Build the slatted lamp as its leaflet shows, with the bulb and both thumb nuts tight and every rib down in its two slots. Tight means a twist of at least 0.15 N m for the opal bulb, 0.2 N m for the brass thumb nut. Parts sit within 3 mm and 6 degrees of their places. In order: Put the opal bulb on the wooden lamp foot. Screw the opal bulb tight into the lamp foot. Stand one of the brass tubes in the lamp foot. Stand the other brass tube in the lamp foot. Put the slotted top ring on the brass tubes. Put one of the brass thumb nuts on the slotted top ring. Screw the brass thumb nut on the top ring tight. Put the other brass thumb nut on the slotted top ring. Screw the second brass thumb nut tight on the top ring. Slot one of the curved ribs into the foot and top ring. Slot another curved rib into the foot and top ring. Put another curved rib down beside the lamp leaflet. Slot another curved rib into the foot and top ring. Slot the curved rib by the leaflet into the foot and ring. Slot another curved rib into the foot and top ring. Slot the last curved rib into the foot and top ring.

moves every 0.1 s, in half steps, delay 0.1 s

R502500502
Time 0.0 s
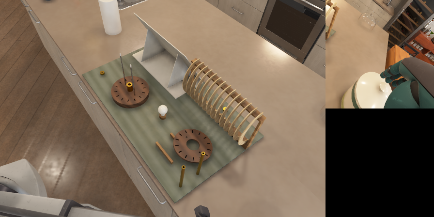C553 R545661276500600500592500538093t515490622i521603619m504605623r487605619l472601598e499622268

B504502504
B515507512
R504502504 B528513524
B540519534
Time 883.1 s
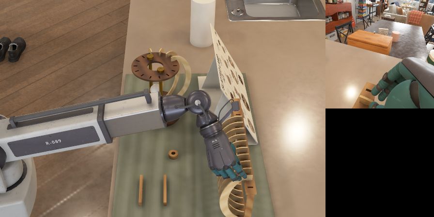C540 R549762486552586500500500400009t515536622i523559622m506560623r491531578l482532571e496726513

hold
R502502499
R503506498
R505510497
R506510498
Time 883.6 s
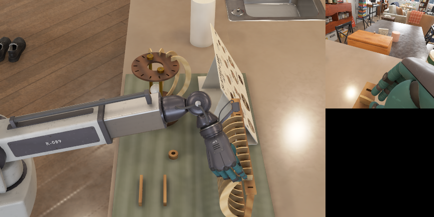C540 R550763486552586500500500400009t515536622i523559622m506560623r491531578l482532571e496727513

R507510500
R507510500
R507510500
R504506499
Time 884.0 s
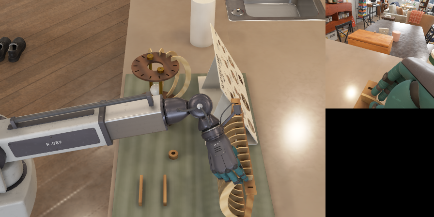C540 R551765485552586500500500400009t515536622i523559622m506560623r491531578l482532571e498729513

R503504500
hold
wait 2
Rt500503500i500501500m500497500
Rt500504500i501500500m500495500
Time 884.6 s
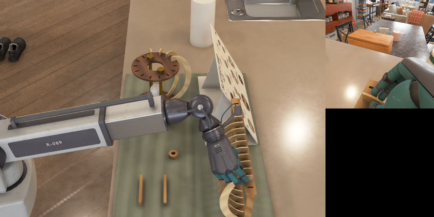C540 R551765486552586500500500400007t515537622i523560622m506558623r491531578l482532571e498729513

Rt500504500m500495500
Rt500504500m500495500
Rt500499500m500499500
Ri499500500
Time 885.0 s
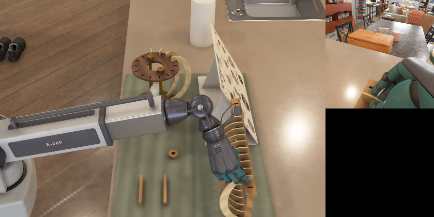C540 R551765486552586500500500400004t515538622i524559622m507555624r491531578l482532571e498729513

Rt500504499i499503501m500497499
Rt501509497i499501500m499495498r500499497l501500498
Rt501513495i499498499m499493496r500499496l501499496
Rm499493496r500499496l502499496
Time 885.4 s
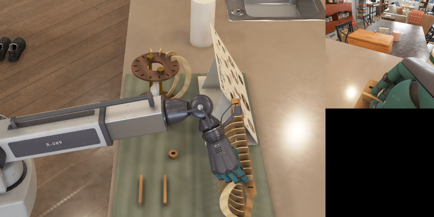C540 R551765486552586500500500400002t515540621i523559622m506555623r492530575l483532568e498729513

Rr500499496l502499496
Rt501510496m500492497r500499496l501499496
Rr500499496l501499496
Rr500499496l501499496
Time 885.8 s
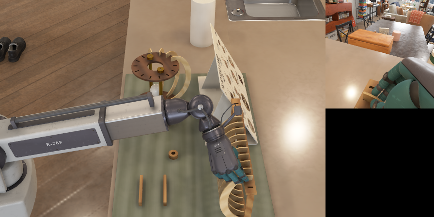C540 R551765486552586500500500400001t515540621i523558621m507555623r492529571l484530563e498729513

Rr500499496l501500496
R501496502
R501494502r500499496
R500492500r500500496l500500498
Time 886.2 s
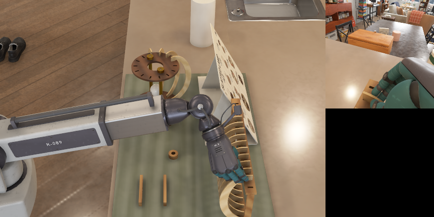C540 R551764486552586500500500400001t515540621i523558621m507554623r492528568l484530559e498729513

R500490500
R502488499
R502488499r500500497l500501499
hold
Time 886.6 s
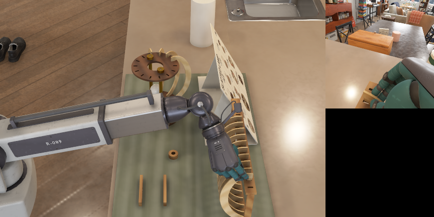C540 R551762486552586500500500400000t516541621i523559621m507554623r492528565l483531557e498727513

hold
R503500500
Ri500498500
R500498500
R500492500
